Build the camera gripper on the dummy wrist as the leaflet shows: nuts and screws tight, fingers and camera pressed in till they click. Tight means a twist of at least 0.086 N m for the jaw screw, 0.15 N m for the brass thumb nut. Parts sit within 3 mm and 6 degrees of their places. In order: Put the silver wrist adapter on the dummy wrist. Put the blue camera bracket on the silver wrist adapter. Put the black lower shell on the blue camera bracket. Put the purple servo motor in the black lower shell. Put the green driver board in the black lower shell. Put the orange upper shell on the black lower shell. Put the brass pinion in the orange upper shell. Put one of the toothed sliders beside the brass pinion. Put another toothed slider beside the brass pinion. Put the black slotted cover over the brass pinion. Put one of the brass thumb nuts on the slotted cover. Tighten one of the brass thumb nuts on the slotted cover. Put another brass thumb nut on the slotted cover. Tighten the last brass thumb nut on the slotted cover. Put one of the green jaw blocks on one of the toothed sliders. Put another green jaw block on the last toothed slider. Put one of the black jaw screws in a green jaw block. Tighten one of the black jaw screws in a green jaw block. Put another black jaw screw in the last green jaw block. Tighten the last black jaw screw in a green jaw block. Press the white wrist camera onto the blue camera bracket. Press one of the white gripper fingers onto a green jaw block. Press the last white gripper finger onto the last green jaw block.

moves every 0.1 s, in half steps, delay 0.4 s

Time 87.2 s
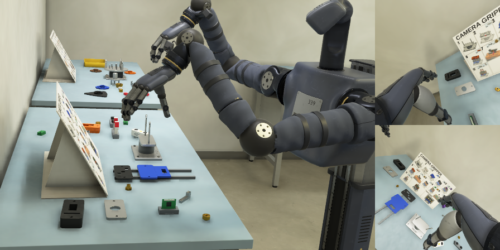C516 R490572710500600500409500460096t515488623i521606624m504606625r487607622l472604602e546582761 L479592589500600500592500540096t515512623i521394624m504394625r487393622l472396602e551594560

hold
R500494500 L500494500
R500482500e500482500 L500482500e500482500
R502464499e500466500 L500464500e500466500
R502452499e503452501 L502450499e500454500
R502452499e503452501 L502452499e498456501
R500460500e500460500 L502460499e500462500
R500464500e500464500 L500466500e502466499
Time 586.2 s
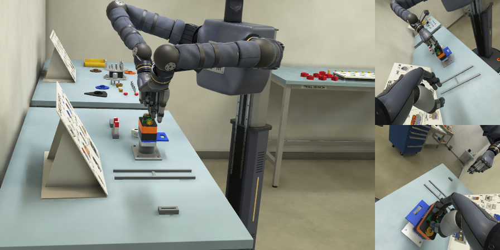C516 R474622725500600501541501409022t515528624i524565626m507565625r490541566l479539560e427541810 L485605635500600500530500405026t514474624i524433625m506433625r490460566l478461560e557553646

R500502500499420498500e497554462
R502504499500420500500
R502508499500432500500
R502510499500448500500
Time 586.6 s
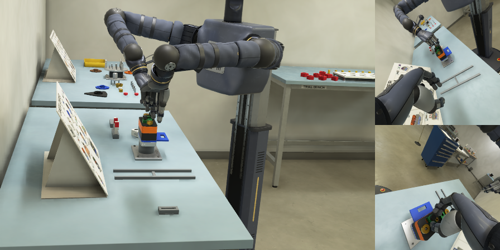C516 R474622725500600500576500434022t515528624i524565626m507565625r490541566l479539560e426549809 L485604635500600500530500405026t514474624i524433625m506433625r490460566l478461560e557553646

R500510500500466500500e505508472
R498508501500480500500
hold
R500500500501498502500
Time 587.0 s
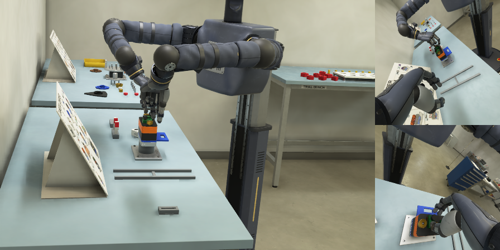C516 R474623725501600500598499482022t515528624i524565626m507565625r490541566l479539560e426559800 L485605635500600500530500405026t514474624i524433625m506433625r490460566l478461560e557553646

hold
hold
Rt500505500i500494500m500495500
hold
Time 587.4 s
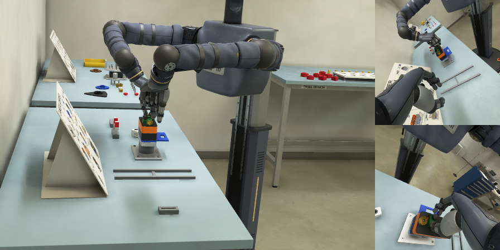C516 R474624725501600500600499495022t515528624i524565626m507565625r490541566l479539560e427560796 L485604635500600500530500405026t514474624i524433625m506433625r490460566l478461560e557553647

Ri500494500m500495500
Rt500504500i500494500m500495500
R500500500500502500500t499500500i500499500m500495500
R500500500500506500500t500501499i500498499m500499499
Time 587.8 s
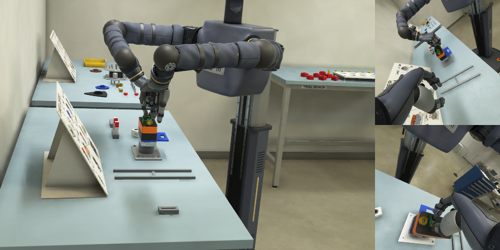C516 R474624725500600500600500495017t515530624i524562626m507563625r490541566l479539560e427560796 L485605635500600500530500405026t514474624i524433625m506433625r490460566l478461560e557553647

R500500500500524500500t501510497i499495498m499497498r500500499l500500499
R498500501500546500500t502519494i498491497m499494496r500500497l500500497
R499500503500570500500t502517495l501500497e492474558
R499500503498588501500i498491497m500492497r500500497
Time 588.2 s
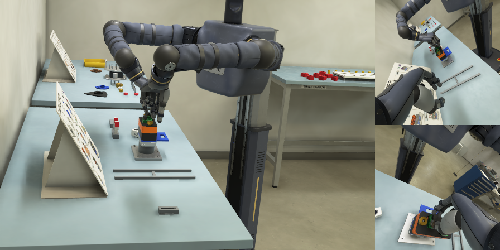C516 R474624725500600500600500494012t515532625i524558626m507558626r490541566l479539560e427560796 L485605635500600500530500405026t514474624i524433625m506433625r490460566l478461560e557553647

R500500500498590501500t505516494i498490496m500491496r500500497l501501498e503440547
R500500500500580500500t506517494i498489496m500489496l501500498
R499500498500566500500t508520492m499488494r500500497l500500498
R500498500500556500500t510520493m499487494r500500497l500500498e514440498
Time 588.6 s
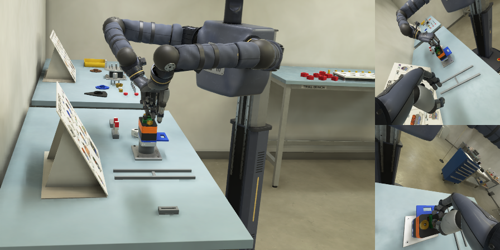C516 R474625725500600501590501456008t513535624i524558626m506559625r490540563l479539557e426558803 L485605635500600500530500405026t514474624i524433625m506433625r490460566l478461560e557554647

R498498501500552500500t512520493i497492497l500500498e507470501
R498500501500552500500t513519493m499486494r500501497l500501498
R498500501500554500500
R497500499500558500500t513519493m499484493l500501498
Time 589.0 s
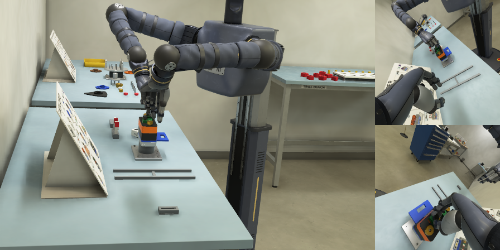C516 R474625725500600500553501415005t509537623i525554625m506560625r490540560l479540555e427544809 L485604635500600500530500405026t514474624i524433625m506433625r490460566l478461560e557554647

R495500498498554501500
R493500499498546501500t503516493i499496498m500482491r499501499l500501499
R492500501500532500500t497512495i498493497
R493500503500522500500
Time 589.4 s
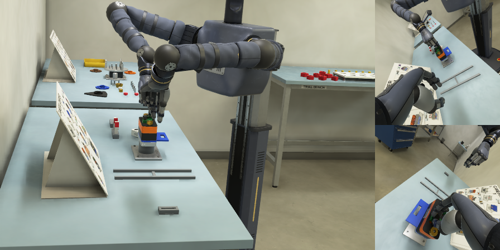C516 R475624725500600501518501402005t514537623i524552624m505561626r490541557l479541552e427542809 L485604635500600500530500405026t514474624i524433625m506433625r490460566l478461560e557553647

R493500503501512502500
Rt496514495m499483491r500501499
hold
hold
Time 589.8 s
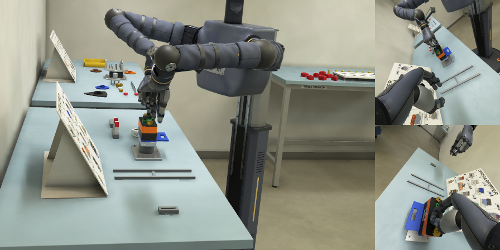C516 R475624725501600499490499400000t522540622i523551624m506560626r490542556l478542551e426549808 L485605635500600500530500405026t514474624i524433625m506433625r490460566l478461560e557553647

Rt498508497i499496499m499490496
Rt500501500i500499500m500499500
Rt500499500i500501500m500501500
Rt500497500i500503500m500502500
Rt499496499i500504499m500503499
Rt498493500i501509500m499505499r500499502l500499501
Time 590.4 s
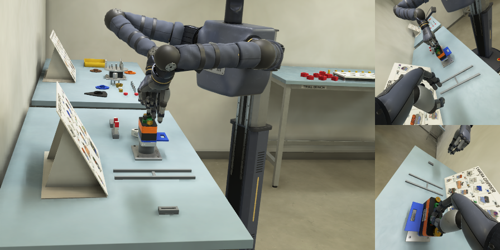C516 R475624725500600499487499401001t521540623i522551624m507560626r490543556l478542551e426550807 L485605635500600500530500405026t514474624i524433625m506433625r490460566l478461560e557553647

Rt496492501i500511501r500499504l501498503
Rt495493501i500511501m500501499l501498505
Rt496496501i500506501r500499506
Ri500501500
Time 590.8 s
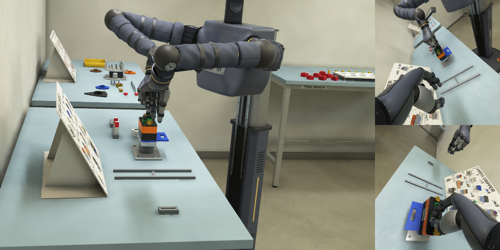C516 R475624725500600499487499401009t521536623i523556624m507564626r490543556l478542551e426550807 L485604635500600500530500405026t514474624i524433625m506433625r490460566l478461560e557553647

Rt498499500i500498500m500499500r500500503l500500502
Rt499500500r500500502
Rr500500502l500500502
hold
